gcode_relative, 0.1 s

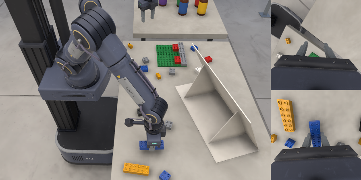R 378 -456 42, 0 0 -100, -5 100 0, 30. L 366 334 123, 0 0 -100, 82 57 0, 55. Base. Camera 328 -894 851, -2 67 -75, 100 3 0

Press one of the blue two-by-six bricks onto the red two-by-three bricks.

T1 G91 G1 X2.6 Y15.1 Z6.4 A0.0 B-0.1 C-3.3 S0.4
